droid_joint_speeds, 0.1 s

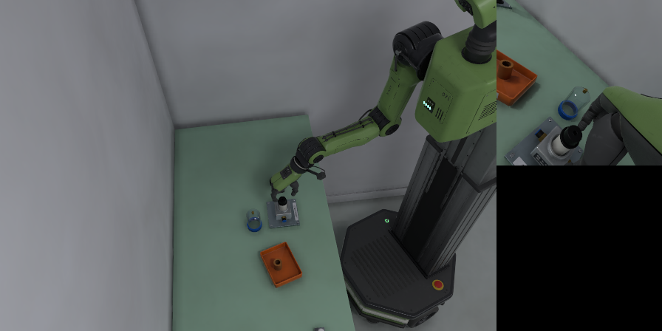R joints -2 6 102 -63 10, 476 -201 103, 0 0 -100, 99 -13 0, 33, tips 15 13 124, 15 78 126, 6 44 74, -10 40 66. Torso joints 854. Camera 882 552 1478, -21 -55 -81, -89 45 -7

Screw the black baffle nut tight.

[0.00, 0.01, 0.00, 0.02, 0.02, 0.65, 0.000, 0.000, 0.000, 0.000, 0.000, 0.000, 0.000, 0.000, 0.000, 0.000, 0.000, 0.000, 0.000]
